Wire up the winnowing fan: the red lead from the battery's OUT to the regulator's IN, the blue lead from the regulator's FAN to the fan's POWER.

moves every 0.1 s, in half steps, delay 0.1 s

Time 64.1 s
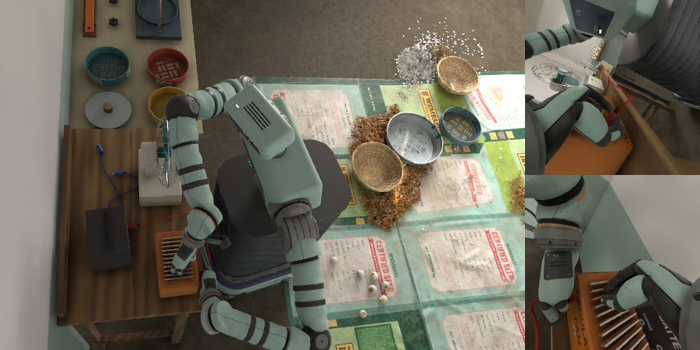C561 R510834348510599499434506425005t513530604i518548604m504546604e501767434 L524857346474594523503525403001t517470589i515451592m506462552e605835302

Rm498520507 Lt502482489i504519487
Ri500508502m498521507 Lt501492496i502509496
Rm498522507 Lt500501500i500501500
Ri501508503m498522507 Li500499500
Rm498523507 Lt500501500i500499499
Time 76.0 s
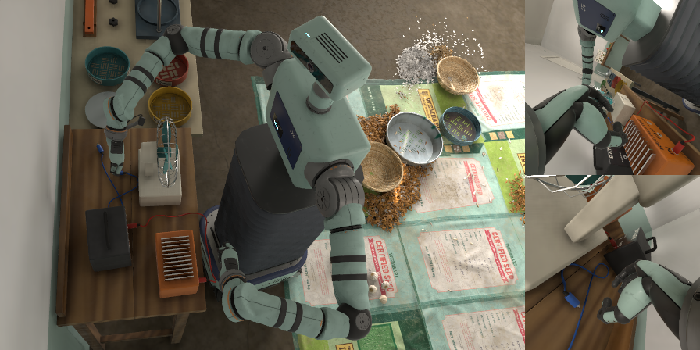C561 R452847430475597496516501401013t514521590i514556592m505536562e495789515 L531803345474594523503525403014t514479590i514442592m506463562e614782305

R511518511499498502500
R508508506
hold
hold
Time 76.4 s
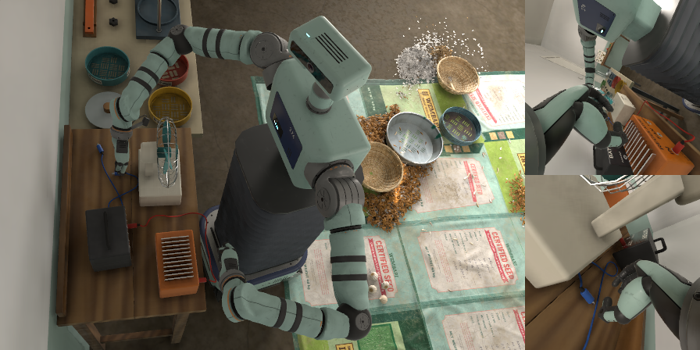C561 R453851432473596495518500402013t514521590i514558592m505536563e497790517 L531803345474594523503525403014t514479590i514442592m506463562e614782305

R506514500
R509532504
R511542503
R509546502501498502500t500501500
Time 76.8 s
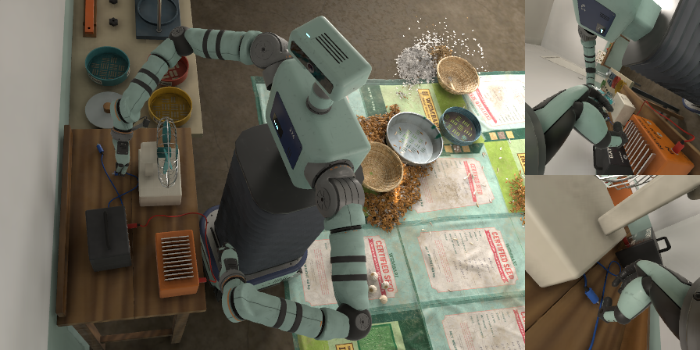C561 R454856433474596495518500402013t514521590i514558592m505536563e498794516 L531803345474594523503525403014t514479590i514442592m506463562e614782305

R507542502t500503499i500497499m500500499
R505532503t500502500i500498500m501500500
R504522501t500503499i500497499m500500499
R504514501t500500501i500500501m500500501
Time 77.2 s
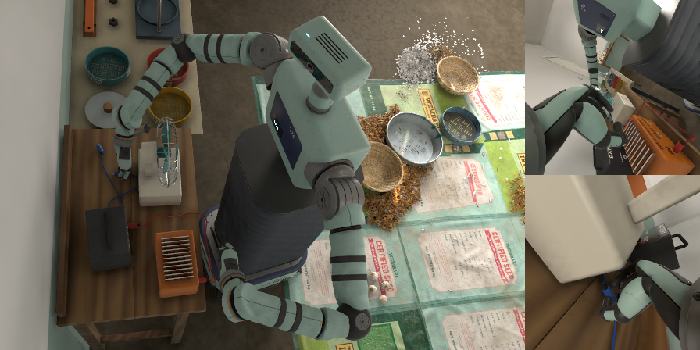C561 R454864434473596495519500402010t514523590i514556591m505536562e500798515 L531803345474594523503525403014t514479590i514442592m506463562e614782305

hold
Ri500501501
R506500500502500499500
Rt501504500i501495501
R504500499
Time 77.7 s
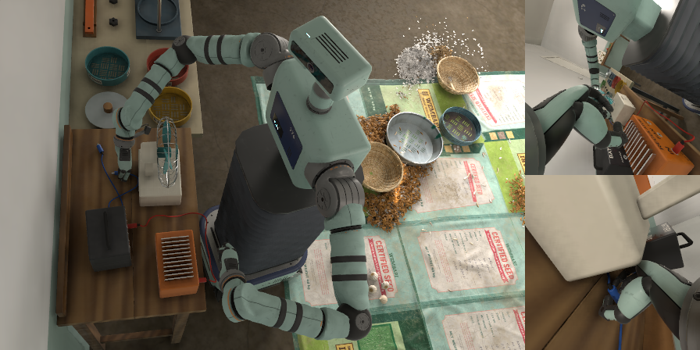C561 R454866434473596495519500402009t514524591i515555591m505536563e500799514 L531803345474594523503525403014t514479590i514442592m506463562e614782305

R504502499t501504500
R506502498i500495500
R506502500t500497500i499500500
Rt500501498i500497498m500500499
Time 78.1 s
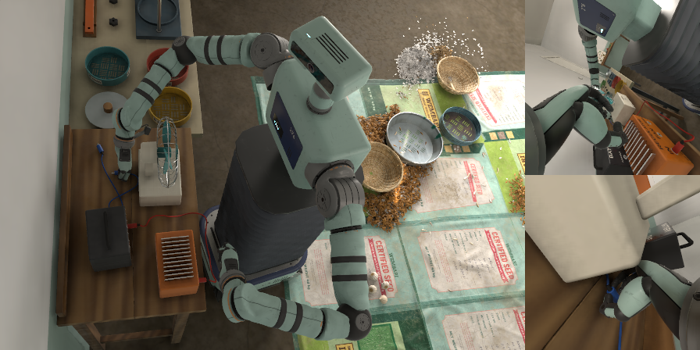C561 R454866433474596495519500402004t515527591i515551592m505536563e500799514 L531803345474594523503525403014t514479590i514442592m506463562e614782305

Rt500505497i501494497m500500497
R504500501t501508496i502492496
Ri501493497m500500497
Rt501508497i501493498m500500497
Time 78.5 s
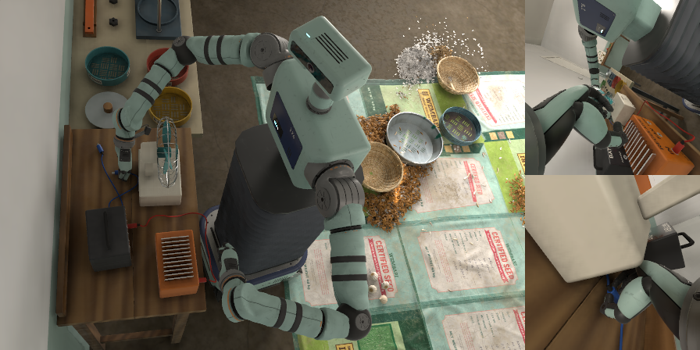C561 R454866433474596495519500402003t514527589i516549590m505536561e500799514 L531803345474594523503525403014t514479590i514442592m506463562e614782305

hold
R504496501m500500497 L502500501t500496500i500505500
R504490501t501508497i501492497 L499504504499498498500
R502480506500502500500t501507497i501493497m500500497 L491510511499498496500t500496500i500505500
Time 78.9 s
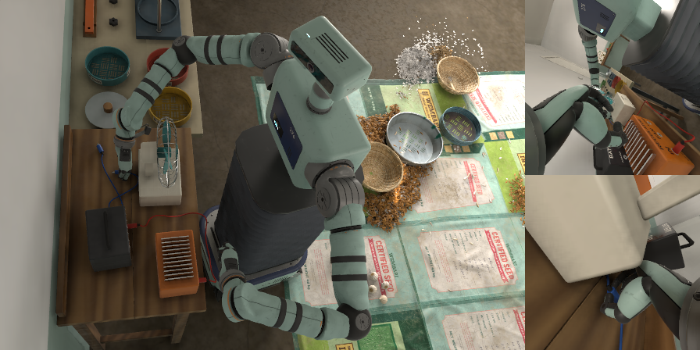C561 R454866434474596495519500402002t515528590i515549591m505536557e500798514 L531803345474594523503524403011t514478590i514444592m506463562e613782305

R500466515498504501500t501504499i501496498 L479518520499498496500i501505500
R499452534496508501500t501503499i501497499m500500498 L465524531498496494500t500498500
R496438559494512502500m500501498 L450530543499494490500t500498500
R507438577492514502500t501505498i501495498 L441532550499494490500t500498500i500501500
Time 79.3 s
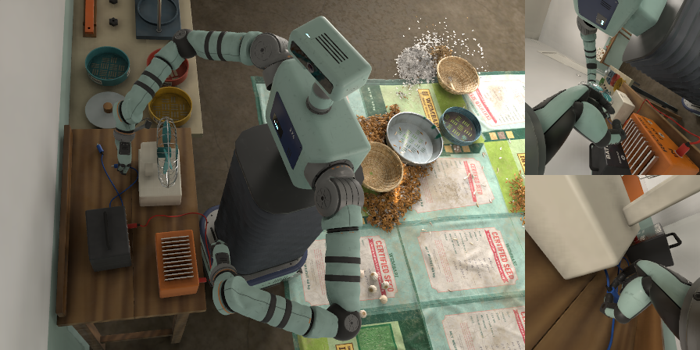C561 R453859438473596495515499401003t515527590i515549591m505536555e500795520 L525807350478595521506523403006t515474590i515449592m506463562e607785306

R525446582492514500500t500506498 L439532550499494490500t500497500
R547458578491512498500t500507497i501493496 L441534550499494490500t500501500i500502499
R567472568491508498500i501492496e547460570 L443534547497492490500t501497499i501505498m500500498
R582484554493504498500t501508496i501491495 L446532546497492490500t500500499i500501500m499500500
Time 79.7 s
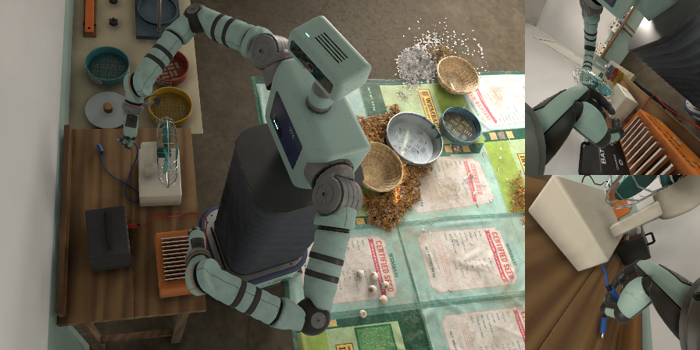C561 R460847457471595491504491400003t515528590i516549592m505537553e512782543 L510816363487597520513522403003t515472590i515451591m506463562e585793311

R596490539495500497500 L448532544500492492500t500496499i500503499m500500499
R606494524495496495500 L449530541500492492500t499499501i499497501m500500501
R607498512494492493500 L450528543498492492500t500500501m500500501
R609500496494490493500 L449528548497492490500
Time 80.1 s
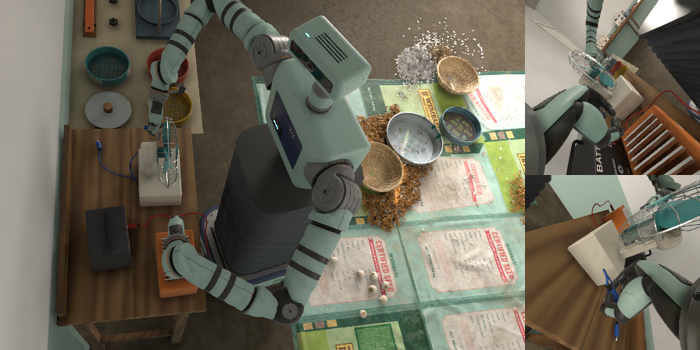C561 R480845466473595486505487401002t515528590i515549591m505537553e522773553 L498823373494598518519519404000t514470590i515452591m505463561e571796318

R611502481494490493500 L451528549497492490500
R609502465492490494500 L452528553497492490500
R604498448490488493500 L454532557497490490500
R589494431488490493500t501507498i502493496 L456534566497490490500
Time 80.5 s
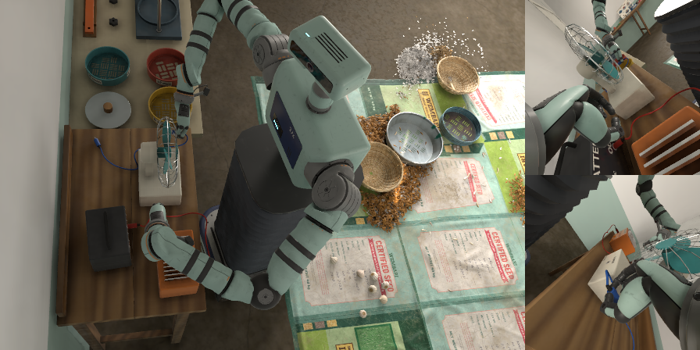C561 R500845463478595480511482402002t515528590i515549591m505537553e527775556 L488829383501599517525516405001t515471590i515450592m505463562e560797326

R566490415486494496500t501508497i502492495 L459536576497490490500
R541486408487496497500t500505499i501494497 L465534576497490490500
R520488409487500497500t500504499i500495498 L475528567496492493500
R508492419487502499500t500505498i500494497 L482518555496492495500
